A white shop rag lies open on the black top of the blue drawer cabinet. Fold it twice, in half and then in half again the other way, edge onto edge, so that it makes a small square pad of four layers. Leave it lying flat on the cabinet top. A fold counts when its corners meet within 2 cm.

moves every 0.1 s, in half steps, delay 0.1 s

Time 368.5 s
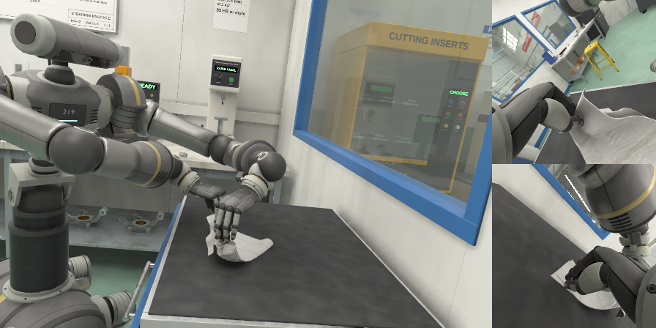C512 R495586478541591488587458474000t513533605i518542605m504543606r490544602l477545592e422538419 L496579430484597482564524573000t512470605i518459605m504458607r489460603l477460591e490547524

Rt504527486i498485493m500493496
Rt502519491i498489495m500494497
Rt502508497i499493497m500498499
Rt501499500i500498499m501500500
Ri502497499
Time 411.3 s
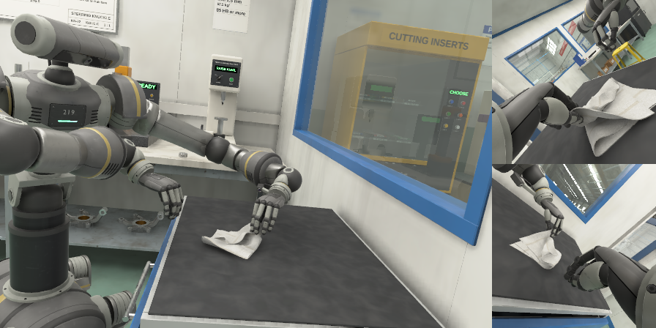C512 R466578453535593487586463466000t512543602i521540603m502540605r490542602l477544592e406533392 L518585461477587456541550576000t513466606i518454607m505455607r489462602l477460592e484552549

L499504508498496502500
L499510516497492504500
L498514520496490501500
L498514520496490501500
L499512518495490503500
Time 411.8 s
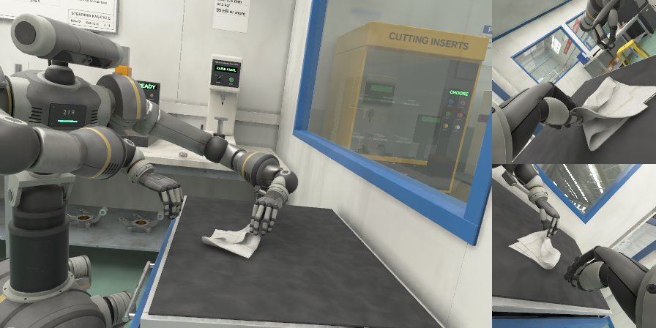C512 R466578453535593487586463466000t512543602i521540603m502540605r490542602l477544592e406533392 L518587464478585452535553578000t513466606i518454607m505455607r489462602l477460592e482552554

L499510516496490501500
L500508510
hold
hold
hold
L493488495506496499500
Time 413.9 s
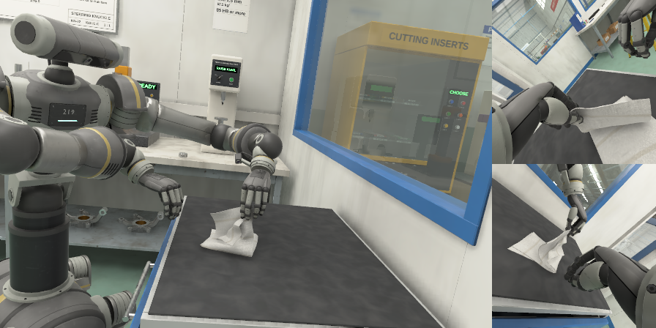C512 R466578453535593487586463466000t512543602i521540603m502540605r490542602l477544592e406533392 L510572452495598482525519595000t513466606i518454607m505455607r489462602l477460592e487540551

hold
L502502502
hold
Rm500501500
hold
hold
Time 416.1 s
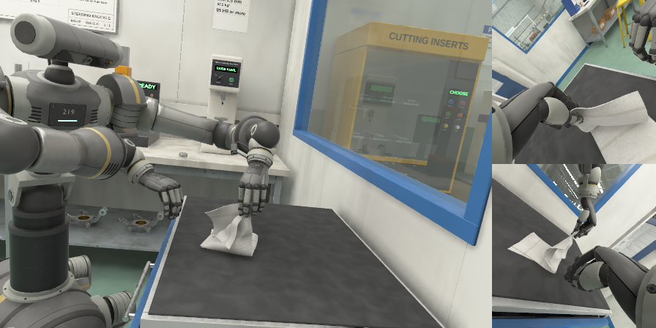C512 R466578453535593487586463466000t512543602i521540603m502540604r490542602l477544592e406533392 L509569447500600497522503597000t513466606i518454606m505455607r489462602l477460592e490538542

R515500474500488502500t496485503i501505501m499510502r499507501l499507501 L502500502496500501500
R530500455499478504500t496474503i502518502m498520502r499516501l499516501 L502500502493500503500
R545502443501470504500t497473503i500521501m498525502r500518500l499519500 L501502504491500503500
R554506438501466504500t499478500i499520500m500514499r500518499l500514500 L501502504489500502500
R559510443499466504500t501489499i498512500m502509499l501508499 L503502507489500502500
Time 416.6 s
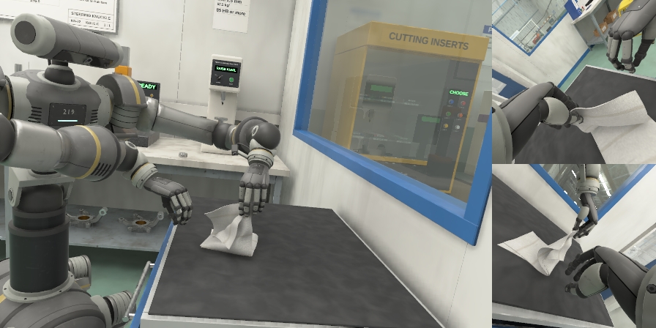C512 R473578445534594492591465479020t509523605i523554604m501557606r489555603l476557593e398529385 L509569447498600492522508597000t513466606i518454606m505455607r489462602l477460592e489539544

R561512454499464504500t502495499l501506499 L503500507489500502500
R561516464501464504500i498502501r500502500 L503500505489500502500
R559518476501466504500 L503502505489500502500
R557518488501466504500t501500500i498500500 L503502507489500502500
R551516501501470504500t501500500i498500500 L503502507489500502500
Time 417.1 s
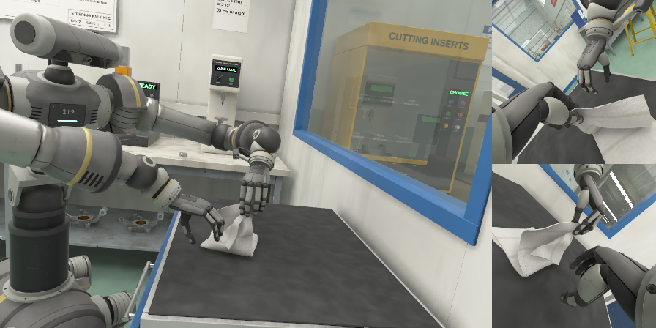C512 R489582433531595503595469510041t510512604i520566605m503565605r489566602l477567592e395523382 L510569449496598482522518596000t513466606i518454606m505455607r489462602l477460592e488540549

R539516509502476502500 L501500504491500503500
R526512513500486500500t501500500 L501502504493500503500e498496510
R516508513t502501500i499500501
R508506510
Rt501501500 L500500500498500500500
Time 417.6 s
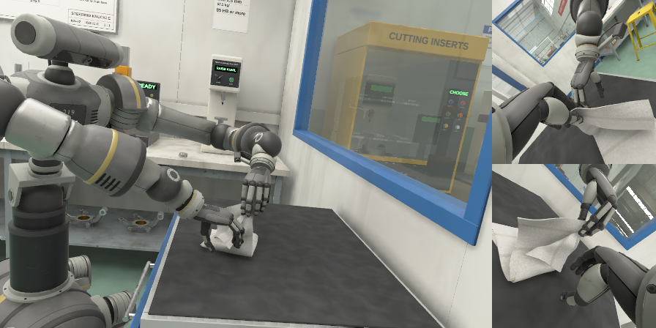C512 R499586435528596508592471527041t512512604i518566605m503566605r489566602l477568591e403518389 L510569450494597475521525594000t513466606i518454607m505455607r489462602l477460592e487540552

hold
hold
hold
R505502509
R509504520
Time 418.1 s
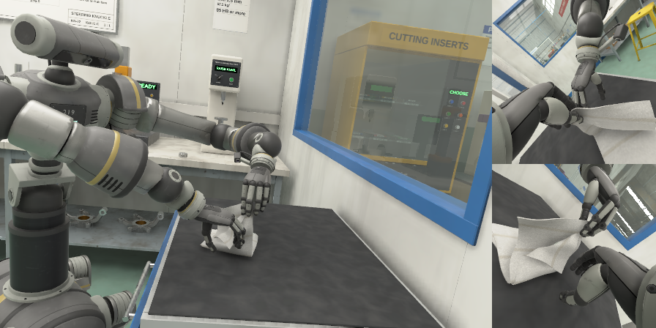C512 R499586435528596508592471527040t513513604i517566605m503566605r489566602l477568591e404519389 L510569450494597474521526594000t513466606i518454607m505455607r489462602l477460592e487540552

R510504526
R508502526t500502500i500498500m501498500r500498500l500497500
R503502519t500505500i500495500m501495500r500495500l500494500
R501500508i500495500l500494500
R499498504t500504500i500494500m500495500r500495500l500494500
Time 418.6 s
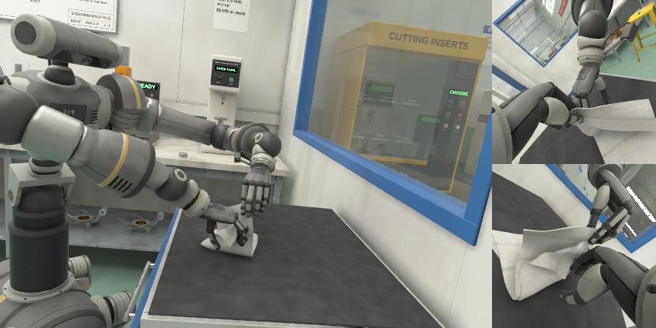C512 R501587441528596508592471527037t513515604i517564605m504564605r489565602l477565591e407521392 L510569450494597474521526594000t513466606i518454607m505455607r489462602l477460592e487540552

R499498504t500503500i500494500m500495500r500495500l500494500
R499500504t500503500i500494500m500495500r500495500l500495500
R499500504t500504500i500494500m500495500r500495500l500495500
R499498504i500494500m500495500r500495500l500495500
R499498504t500504500i500494500m500495500r500495500l500495500
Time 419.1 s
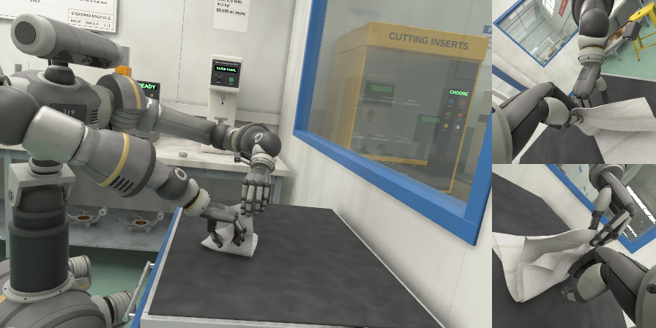C512 R501587442528596508592471527023t513520604i517555606m504556605r489557602l477557592e407521392 L510569450494597474521526594000t513466606i518454607m505455607r489462602l477460592e487540552

R499498504t500504500i500494500m500495500r500495500l500495500
R499498504t500504500i500494500m500495500r500494500l500495500
R499498504t500504500i500494500m500495500r500494500l500495500
R499498506t500504500i500493499m500495500r500494500l500495500
Rt500505500i500493499m500495500r500494500l500495500
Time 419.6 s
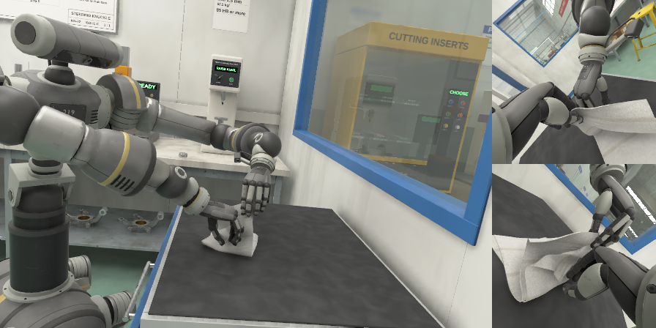C512 R501586443528596508592471527010t513525604i517546606m504549605r489549602l476549592e407521392 L510569450494597474521526594000t513466606i518454607m505455607r489462602l477460592e487540552

R497500504t500505500i500494499m500495500r500494500l500495500
Rt499505500i500496499m500495500r500494500l501495500
Rt499505500m500495500r501495500l501495500
Rt500506500m500495500
Rt500506500l500498500
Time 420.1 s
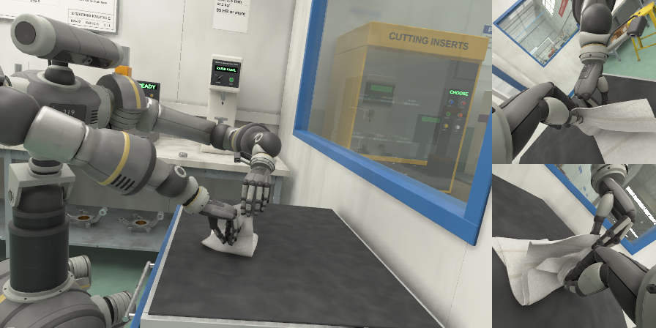C512 R500586444528596508592470527000t512531605i517540605m504541606r489540603l477542592e407521392 L510569450494597474521526594000t513466606i518454607m505455607r489462602l477460592e487540552

Rt500507499
Rt500509499
Rt501507498i500497499m500498499
Rt502513496i499494498m500496498
Rt502521492i499489495m500494496
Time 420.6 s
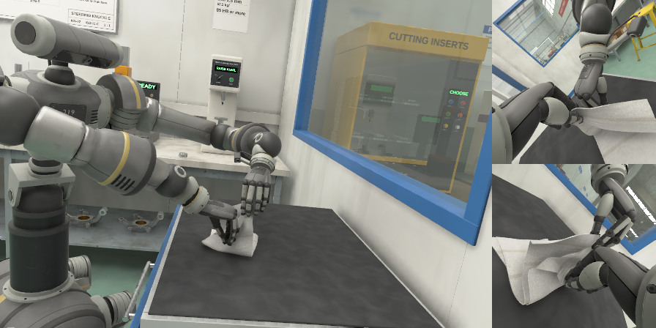C512 R500586444528596508592471527000t512534606i518541605m504539606r490539603l477540592e407521392 L510569450494597474521526594000t513466606i518454607m505455607r489462602l477460592e487540552

Rt502523491i498488494m501493496
hold
Ri496492496m501495497
Ri496492496m499494497
hold
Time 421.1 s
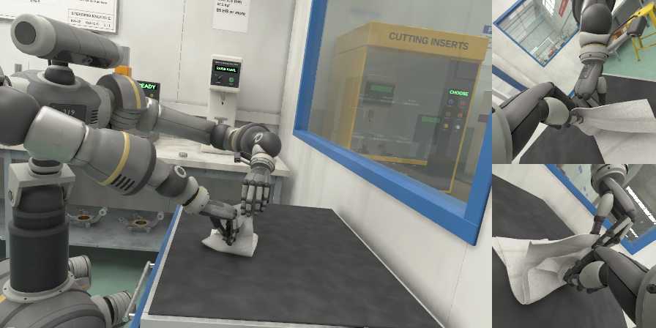C512 R500586444528596508592471527000t513541604i521538604m505539606r490539603l477540592e407521392 L510569450494597474521526594000t513466606i518454607m505455607r489462602l477460592e487540552

hold
hold
hold
Rt502511495
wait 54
R496498489500500502500
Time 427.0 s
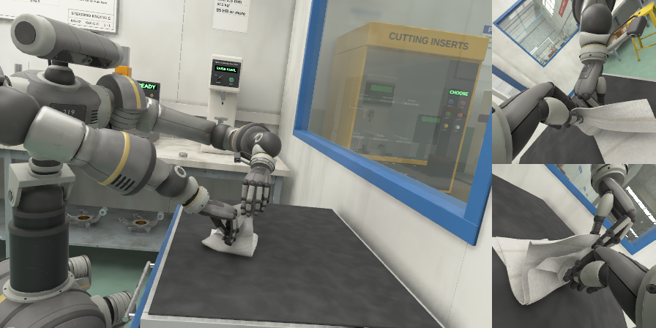C512 R500586444528596508592471527000t512547602i521537604m503535604r490539603l477540592e407521392 L510569450494597474521526594000t513466606i518454607m505455607r489462602l477460592e487540552

R486498473499498504500
R470500452497486508500
R452500439494476513500
R440498437493474515500
R431498441493476515500
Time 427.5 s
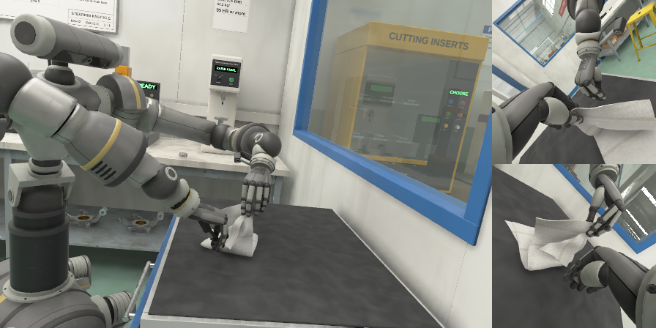C512 R492586433520598508590478539000t512547602i521537604m503535604r490539603l477540592e404508391 L510569450494597474521526594000t513466606i518454607m505455607r489462602l477460592e487540552

R431502451495480515500e494420535
R438504462496482513500t500490503i497504502m500506501r500503500l500502500e480464498
R453506477496488509500l500504500e478488484
R472504489497494506500t500490503e486496487
R489500496500496502500i499500499e493498495
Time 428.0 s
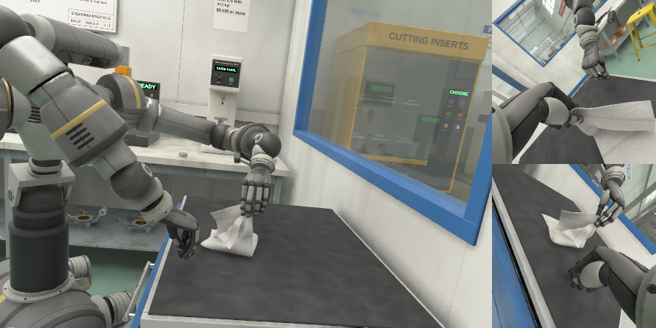C512 R476587423509599506584489553000t513546602i519542606m504536603r490541602l477542592e401491395 L510570449494597475521526594000t513466606i518454607m505455607r489462602l477460592e487540552

R496500499500498500500t499492502i500499499
Ri500499500
Rt498493501i501500500
Rt498495501m500503502
Rt499497500i502504501
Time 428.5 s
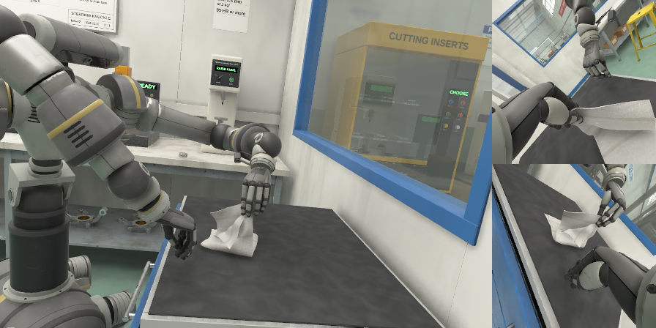C512 R475587422508599506583490554000t513545601i520542605m504535601r490542603l477544592e400490395 L510569450494597474521526594000t513466606i518454607m505455607r489462602l477460592e487540552

Rt518504496i504526503m498523509r499507502l499502500
Rt532515486i507549498m497552509r496531504l495511502
Rt536525474i507569483m497576497r495559495l488532498
Rt522534466i503558476m501569481r497565484l488547488
Rt503530470i500537477r499548479l494547479
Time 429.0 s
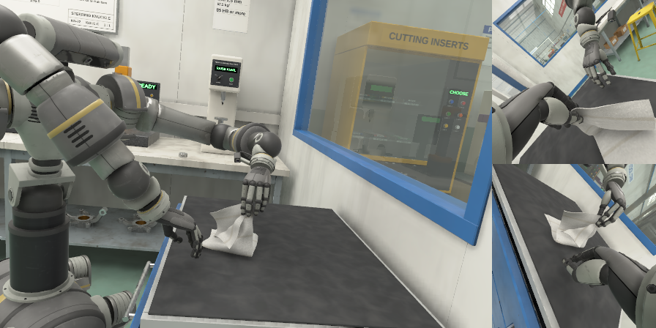C512 R475587422508599506583490554021t546561585i527595602m501594609r486582605l469563593e400490395 L510569450494597474521526594000t513466606i518454607m505455607r489462602l477460592e487540552

Rt497519482i497514488l499528484
Rt496510492i496504496m501508492r500509492l500513490
Rt499504497i497503497m501506493r500507494l501505495
R504510503497500495500t501501500
R509524504490498486500t500501500i499503497l502502497
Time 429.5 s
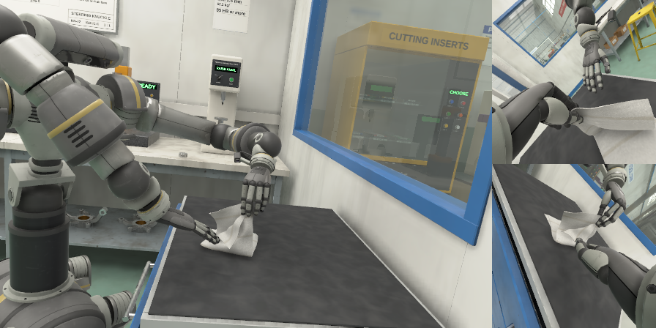C512 R475587423509599505583490554024t546587561i524619583m504627587r485620584l465602574e400490395 L510569450494597474521526594000t513466606i518454607m505455607r489462602l477460592e487540552

R511534504487498481500t499500502i499501499m500501500l501502498
R512534502487498479500t499501501r500500499
R512534502486498477500e472592450
R512534502485500479500t499501500l499501498e469604456
R515530507490500486500t501500500l499501498e482588474
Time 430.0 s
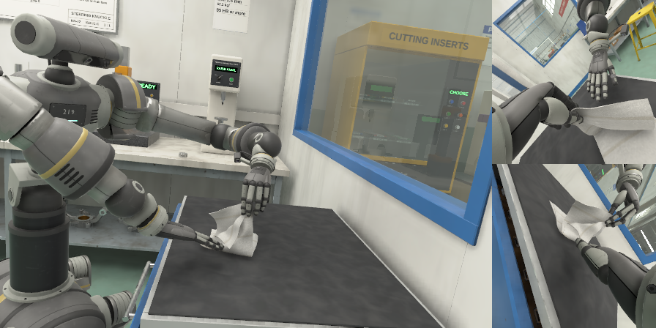C512 R479597423528596492580481558025t545587563i523621582m504629586r485622581l467603572e393514381 L510569450494597474521526594000t513466606i518454607m505455607r489462602l477460592e487540552

R522522516495500493500m500500499
R528514523r500500501l500501498
R532504526e525520519
R528494523
R521490520
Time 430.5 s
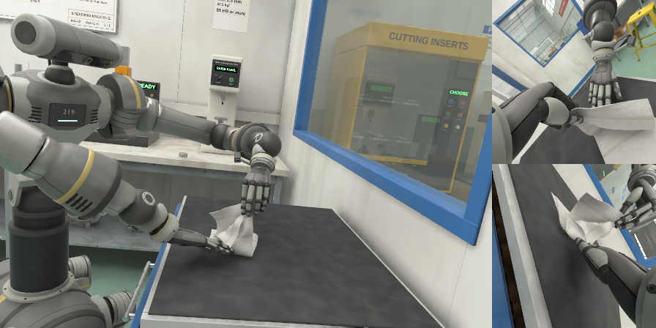C512 R486600428531595490579480558025t547587563i523621581m504628585r485622582l467602573e397522383 L510569450494597474521526594000t513466606i518454607m505455607r489462602l477460592e487540552

R510484514r500500499
R496482509r500501499l500502498
R485482505r500500499
R479482504
R477482506r500499501l499501498
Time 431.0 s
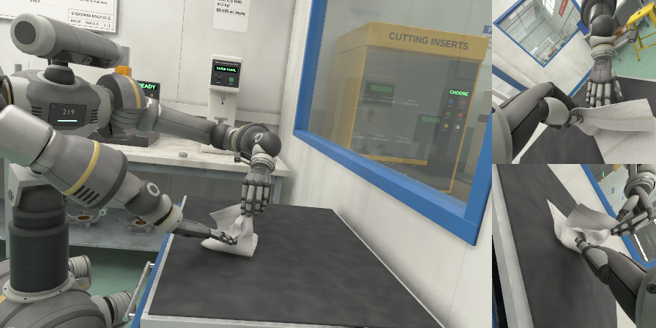C512 R485595431531595490579480558025t547587563i523621581m504629585r485622582l467603572e397519383 L510569450494597474521526594000t513466606i518454607m505455607r489462602l477460592e487540552

R476482508
R478482510
R481480517l500501499
R487486514
R495494507
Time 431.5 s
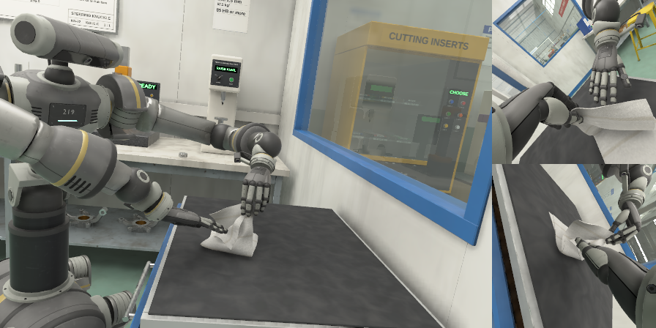C512 R480590434531595490579480558025t547587563i523621581m504629585r485622582l466603573e394518381 L510569450494597474521526594000t513466606i518454607m505455607r489462602l477460592e487540552

Rl500501498
hold
hold
R501500496l500501499
R499498492502500500500 L500498500
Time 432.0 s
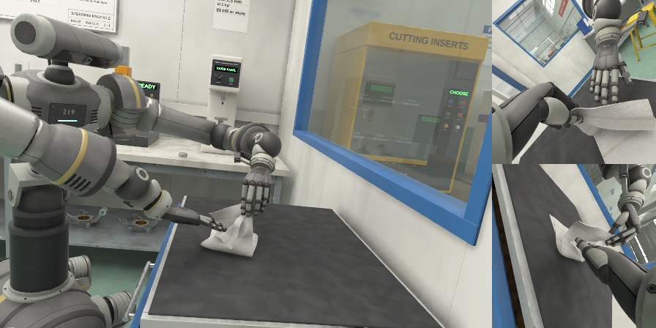C512 R480590434531595490579480558025t547587563i523621581m504629585r485622582l467603573e393517381 L510569450494597474521526594000t513466606i518454607m505455607r489462602l477460592e487540552

R497496481506500503500 L500496500
R497494469509500504500l500501498 L500492500
R498492463513498504500 L500490502502498500500
R502490464515498507500 L500490502
R508488469513500506500l500501499 L500490502
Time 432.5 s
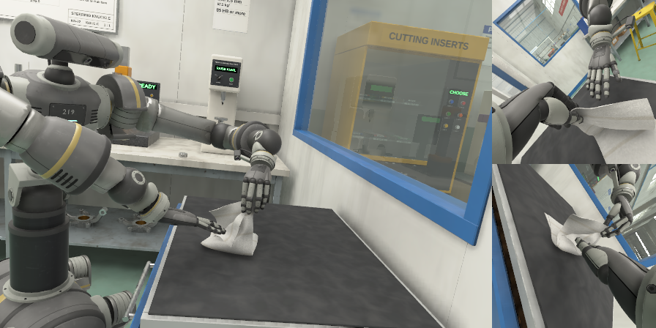C512 R479588428528596499579478557025t547587563i523621581m504629585r485622582l467603572e392512381 L510568450495597475520525595000t513466606i518454607m505455607r489462602l477460592e487539552

R510488475513500506500 L500490502
R510490479511500504500
R508492487506500503500l499501498 L500496500
R503496494
L500498500
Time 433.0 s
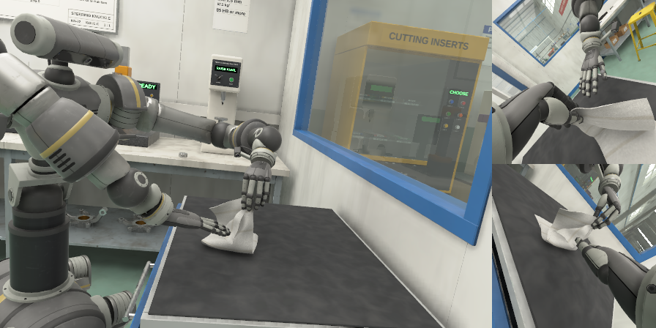C512 R481586423524597508580476555025t547587563i523621581m504629585r485622582l467604571e396499387 L510566450494597475520525595000t513466606i518454607m505455607r489462602l477460592e487539552

R500500498l500501499
hold
Rl500501499
R500504502502500498500l500501498
R497522508505498495500
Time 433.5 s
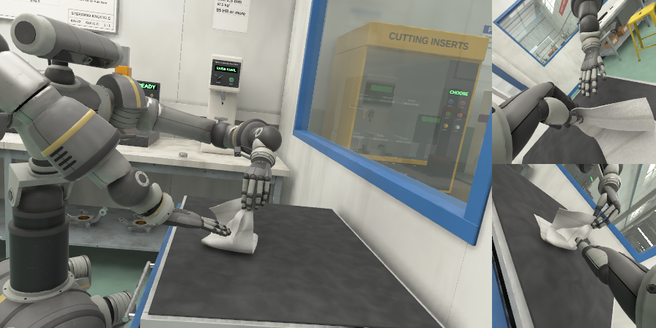C512 R481586423524597508580476555025t547587563i523621581m504629585r485622582l466604571e397498388 L510566450494597475520525595000t513466606i518454607m505455607r489462602l477460592e487539552

R494540513506496491500
R495548515506494491500l500501499
R495548515508494491500l500501499
R495546517508494489500
R497544516506496489500l500501498
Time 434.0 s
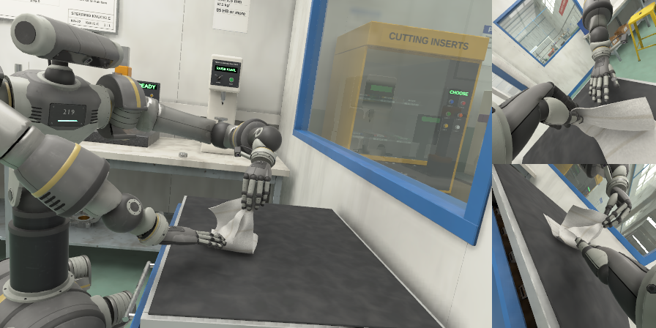C512 R480597427531594515575466557025t547587563i523621581m504629585r485622582l467604571e393515381 L510566450494597475520525595000t513466606i518454607m505455607r489462602l477460592e487539552

R509532520
R522520526
R531508530l499501499
R534504528l499500499
R534500526
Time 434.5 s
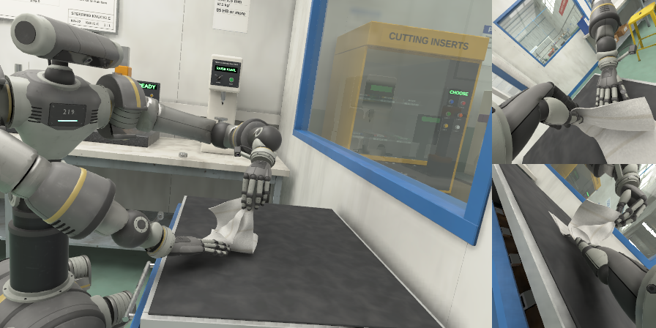C512 R485603433534592517573463557025t547587563i523621581m504629585r485622582l467603572e395529382 L510566450495597475520525595000t513466606i518454607m505455607r489462602l477460592e487539552

R530498526l500501499
R518490515l500501500
R501484504
R488480498
R482480497
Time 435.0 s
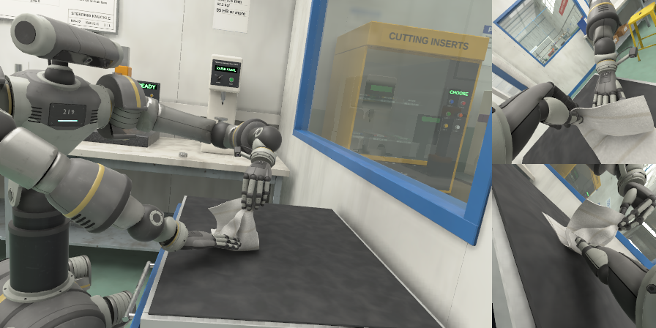C512 R490601437534592517573463557025t547587563i523621581m504629585r485622582l466604571e400528386 L510566450494597475520525595000t513466606i518454607m505455607r489462602l477460592e487539552

R478482496
R478482498
R478482500
R477482502
R479480506
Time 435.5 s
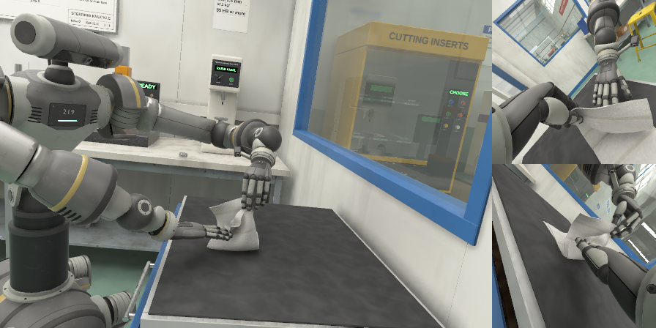C512 R484595437534592517573463557025t547587563i523621581m504629585r485622582l466603571e394526382 L510566450494597475520525595000t513466606i518454607m505455607r489462602l477460592e487539552

R482482509
R491490506
R497496504
R500500500
hold
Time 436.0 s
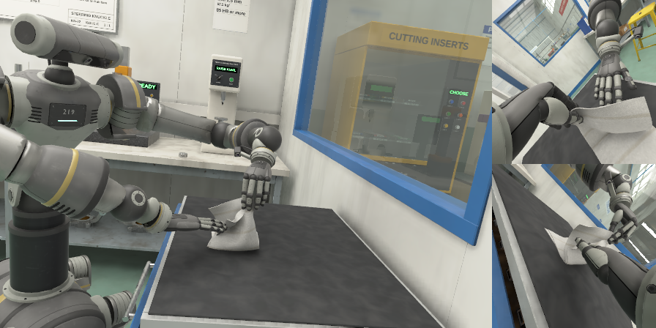C512 R481592438534592517573463557025t547587563i523621581m504629585r485622582l466603571e391526379 L510566450494597475520525595000t513466606i518454607m505455607r489462602l477460592e487539552

hold
hold
hold
R492492509500506502500
R485484518499514504500
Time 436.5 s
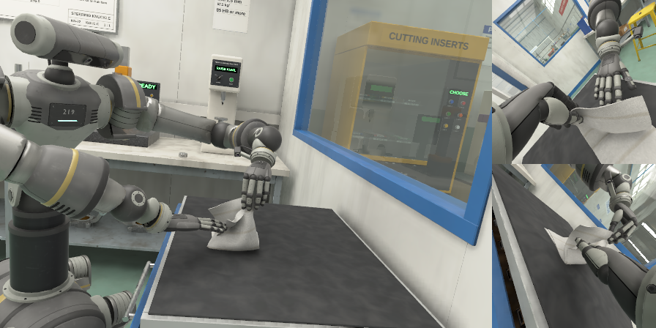C512 R481592438534593516574463556025t547587563i523621581m504629585r485622582l466603571e391525379 L510566450494597475520525595000t513466606i518454607m505455607r489462602l477460592e487539552

R479482525499518504500 L500500502
R483484529497518504500 L501502504500498500500
R486490534497518504500 L505504507500496500500
R487496536497518504500 L505504509500496500500
R489502539497520504500 L504506511500496500500
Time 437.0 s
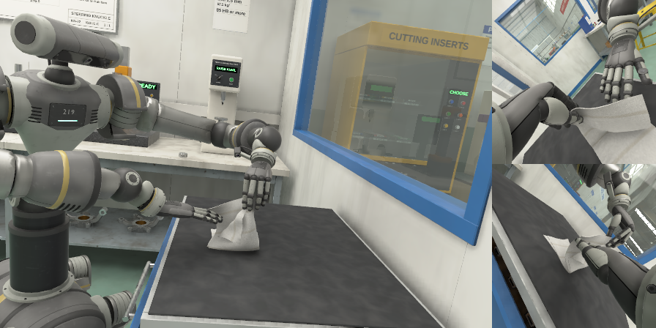C512 R476588446533594509584467544025t547587563i523621581m504629585r485622582l466603571e386539378 L511566451495597475519525595000t513466606i518454607m505455607r489462602l477460592e487539553

R491504541497520504500 L504506513500494500500
R493506539499518504500 L506508513500494500500
R495506538499516504500 L506508513498496500500
R497506530497510504500 L504506511498496500500
R500504520497504504500 L503504509500496500500
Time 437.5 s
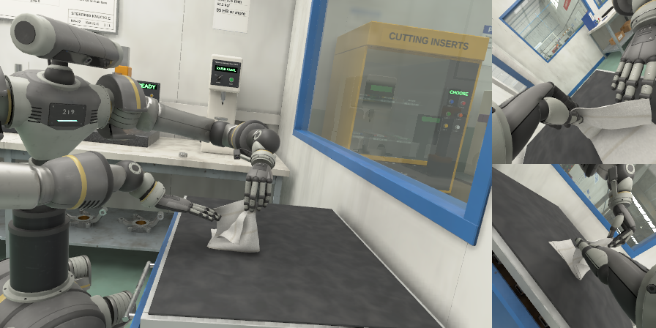C512 R474590457530595502591471529025t547587563i523621581m504629585r485622582l466603571e392549385 L512568455496596474514526595000t513466606i518454606m505455607r489462602l477460592e485538557

R500502510 L501502504
L502502502
hold
L500500500
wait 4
L500498498
hold
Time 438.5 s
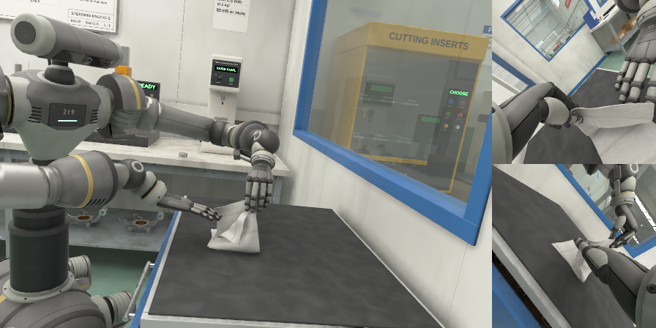C512 R474590458529596502592472529025t547587563i523621581m504629585r485622582l466603571e393549386 L512569455497597474513526596000t513466606i518454606m505455607r489462602l477460592e485538558

L500500500
hold
R499498496
R496498487
R493496470500494502500
R492494452501482504500
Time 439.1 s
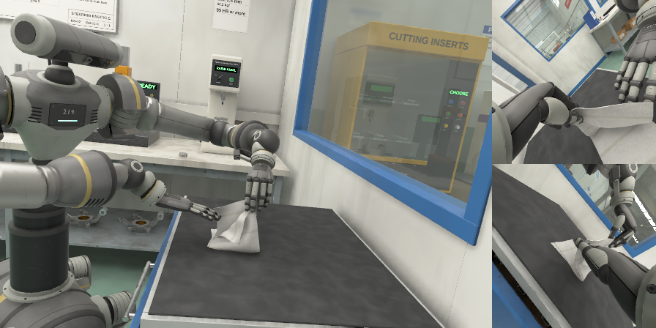C512 R473590457529596501592472529025t547587563i523621581m504629585r485622582l466603571e392549385 L512568455497597474513526596000t513466606i518454606m505455607r489462602l477460592e485538558

R499492439501474504500 L498500498
R506492434501470506500 L494498497500498498500
R511492441501472506500 L493496495501496494500
R514492454502478502500 L493496495501496492500
R513496464502482502500e515416505 L491496494501498494500
